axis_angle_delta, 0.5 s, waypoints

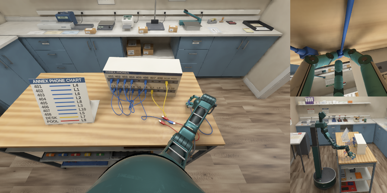R 596 -324 21, 70 20 -69, 29 80 53, 14, tips 0 -11 151, 17 10 157, -14 8 152. Base. Head 0 50. Camera 107 0 669, 64 0 -77, 0 -100 0

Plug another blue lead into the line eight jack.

position: -0.1 2.1 0.2; rotation: 0.00 0.00 1.00 6.9; gripper: 0.0; thumb: 0.0 0.1 -0.1; index: -0.4 -0.2 -0.2; middle: 0.0 0.0 0.0
base: 0.0 0.0 0.0
